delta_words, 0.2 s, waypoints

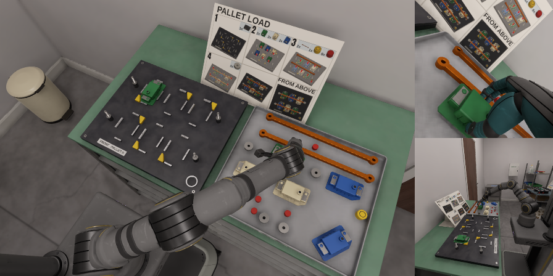R 203 816 330, 0 100 0, 58 0 82, 41, tips 13 12 104, 20 65 105, 6 65 105. Base. Camera 869, -6 90 44, 100 7 0

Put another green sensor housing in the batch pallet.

R up 3 tipaway 0 close 15t501517497i499491499m500491498 B500500500
